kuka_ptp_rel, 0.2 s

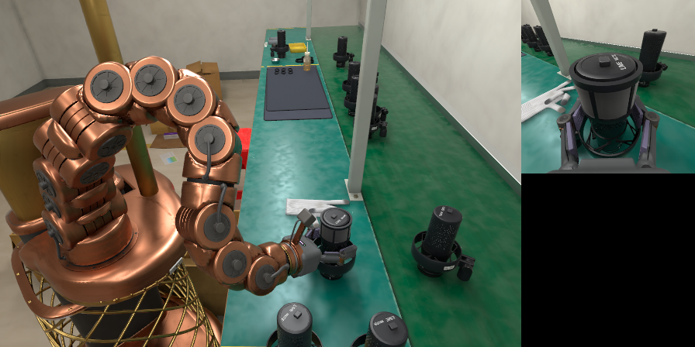R joints -10 12 -25 35 -39 -35 -155, 462 374 844, 15 96 -24, 99 -15 0, 69. Torso joints 488. Camera 763 -86 1387, -63 54 -56, 67 74 -5

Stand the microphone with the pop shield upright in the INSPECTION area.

GRIP(74.2)
